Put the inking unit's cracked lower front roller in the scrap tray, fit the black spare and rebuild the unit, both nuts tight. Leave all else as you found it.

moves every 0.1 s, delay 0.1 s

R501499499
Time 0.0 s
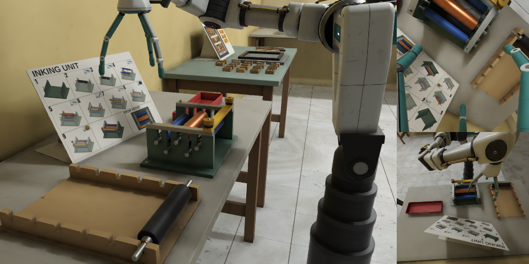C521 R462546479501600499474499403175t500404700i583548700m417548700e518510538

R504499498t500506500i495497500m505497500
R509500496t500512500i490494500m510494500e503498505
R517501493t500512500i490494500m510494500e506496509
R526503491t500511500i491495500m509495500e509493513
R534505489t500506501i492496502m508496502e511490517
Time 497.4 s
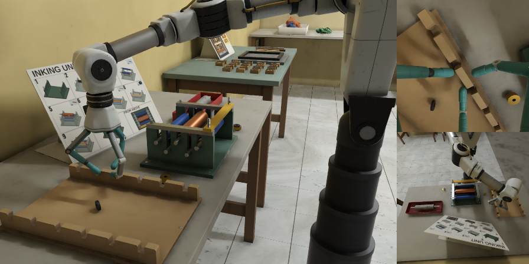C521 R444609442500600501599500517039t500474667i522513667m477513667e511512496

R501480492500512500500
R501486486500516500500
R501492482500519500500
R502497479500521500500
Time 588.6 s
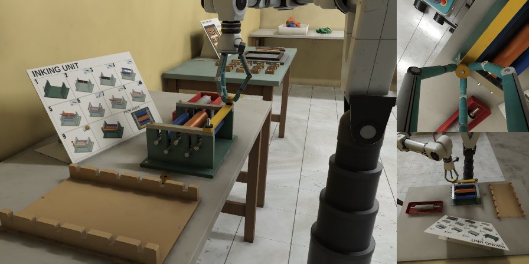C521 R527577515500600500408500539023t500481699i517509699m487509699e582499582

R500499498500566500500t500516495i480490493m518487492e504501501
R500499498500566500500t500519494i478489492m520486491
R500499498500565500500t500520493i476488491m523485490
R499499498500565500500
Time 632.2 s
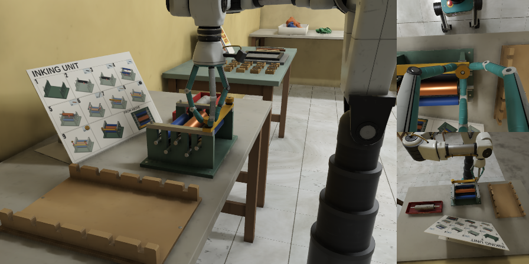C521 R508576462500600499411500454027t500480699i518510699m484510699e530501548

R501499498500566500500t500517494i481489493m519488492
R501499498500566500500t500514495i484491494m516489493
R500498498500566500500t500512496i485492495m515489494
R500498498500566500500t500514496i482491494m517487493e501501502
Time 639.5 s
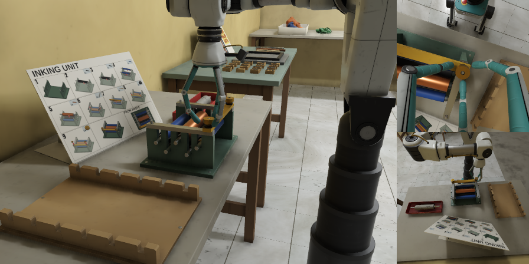C521 R509577462500600499447499415043t500472699i524514699m476514699e530501548

Rt500504500i496498500m504497500
Rt500504500i496498500
Rt500504500i496498500m504498500
Rt500504500i496498500m504498500
Rt500504500i496498500m504498500
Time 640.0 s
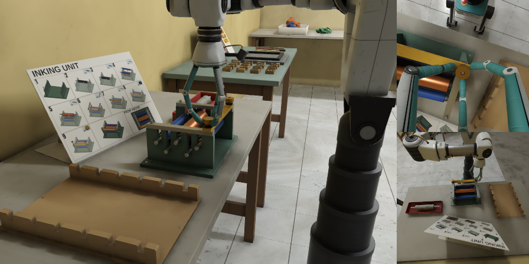C521 R509577462500600499447499415032t500477699i520511699m481511699e530501548

Rt500504500i496498500m504498500
Rt500504500i496498500m504497500
R501499499500503500500t500501500i499500500m501499500e501496501
R501499499500523500500t500507498i491495497m510494497
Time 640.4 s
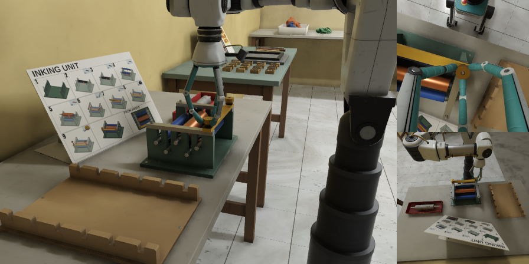C521 R509577462500600499447499415026t500481700i517510700m483510700e530500548

R501499499500545500500t500514495i482489493m519489492
R501499499500560500500t500519493i475486489m525486489
R501499499500564500500t500513495i483491493m516490493
R501499498500565500500t500512496
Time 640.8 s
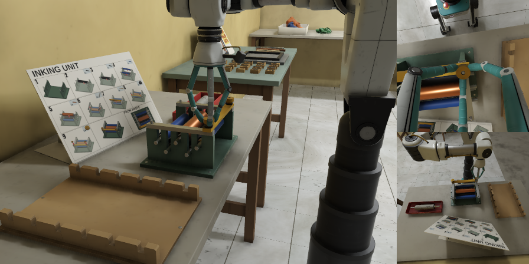C521 R509577463500600499407499464023t500482698i516509699m485509699e530501548

R501499498500566500500
R501499498500566500500
R501500498500566500500
R500500498500566500500m516491494
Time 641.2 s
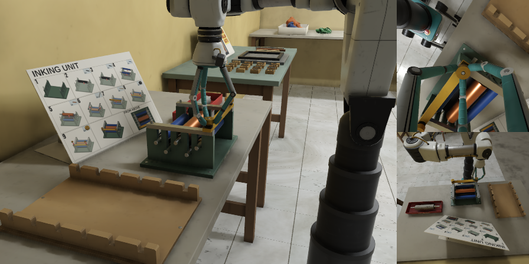C521 R509577462499600499410500544023t500482698i516509699m485509699e530503548

R500500498500566500500e501502501
R500499498500566500500
R500499498500566500500i482490493m518491493
R500499498500566500500t500514495i480488492m520489492
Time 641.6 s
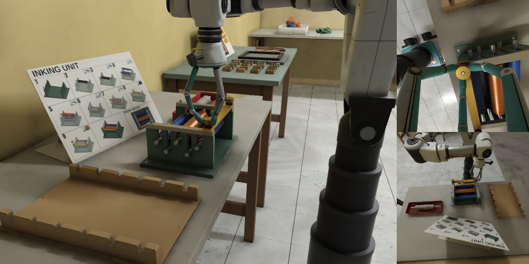C521 R509577462499600500471500596023t500482698i516509699m485509699e530504548

R500500499501566500500t500512496i482490493m518491493
R500499499501566500500t500514496i479488492m520489492
R500499499500566500500t500516495i477487491m522488491
R500499499500566501500t500514496i479488492m520489492
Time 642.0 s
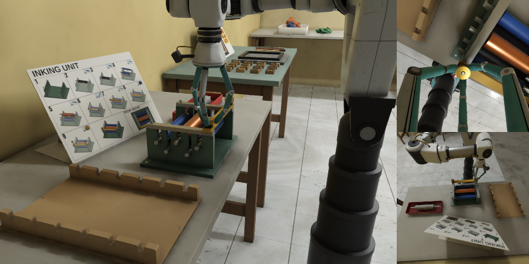C521 R509577462500600501559500581023t500483698i516509699m485509699e530506548

R500499499500566501500t500516495i477487491m522488491
R500499498500566500500t500514496i480488492m520490492
R500499498500566500500t500516495i477487491m523488491
R501499499500566500500t500514496i479488492m520489492e502503501
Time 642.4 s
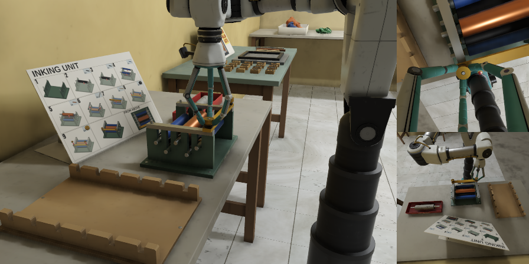C521 R509577462500600500598500521023t500483698i516509699m485509699e530508548

R502498499500566500500t500515495i476487490m522487491
R501499499500566500500t500516494i475486489m523487490
R501499499500566500500t500511497i482491493m516491494
R501499499500566500500m516492494
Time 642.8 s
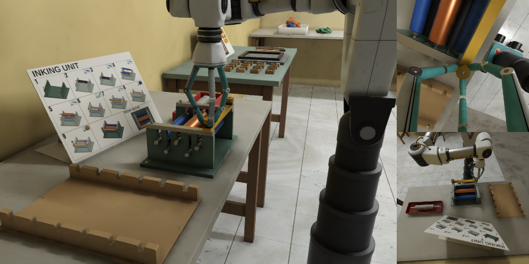C521 R509577462501600500582500443023t500482698i516509699m485509699e531510548

R501498499500566500500
R501499499500566500500t500513496i481490492m517491493
R501499499500563500500t500512496i482491493m516492494
R501498499500544500500
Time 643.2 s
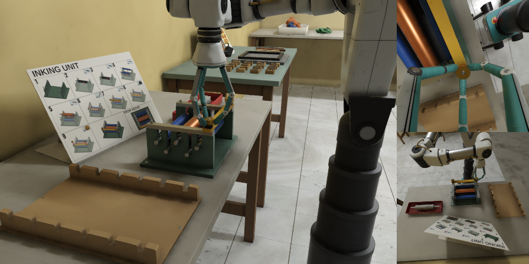C521 R508577462500600500514499401023t500482699i516509699m485509699e531513547

hold
hold
hold
hold
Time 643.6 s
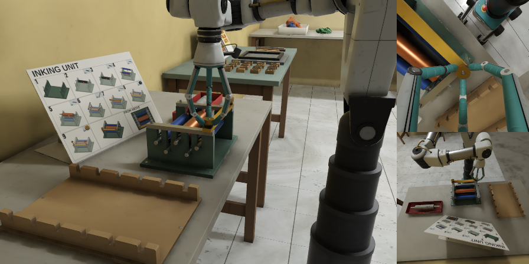C521 R508577462500600499496499400023t500482699i516509699m485509699e531514547

hold
hold
R501498498
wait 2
Rt500506498i491496497m508496497
Rt500501500i500500501m500500501
Rt500499500i501501500m499501500
Rt500499500i501501500m499501500
Rt500498499i501501499m499501499
Rt500498500i502501500m498501500
Rt500493500i506503500m493504500
R501499499t500493501i505503500
Rt500495500i504503500
